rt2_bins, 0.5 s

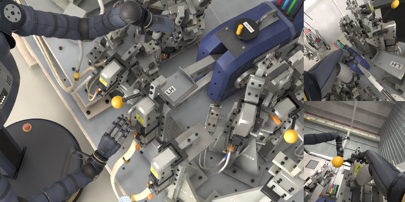R 492 54 619, 39 92 -3, 17 -4 99, 76, tips 15 1 124, 21 92 125, 4 93 125, -12 93 121, -28 94 107. L 608 332 781, 13 -4 -99, -90 -42 -10, 36, tips 15 -21 124, 21 -72 125, 4 -73 125, -13 -73 121, -28 -75 110. Camera 694 -549 2157, -6 42 -91, 98 19 2

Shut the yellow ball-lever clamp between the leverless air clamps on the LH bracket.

0 108 143 133 166 98 133 53 128 128 128 128 128 128 128 128 128 128 128 128 128 128 128 43 137 140 138 98 85 158 128 128 128 128 128 128 128 128 128 128 128 128 128 128 128
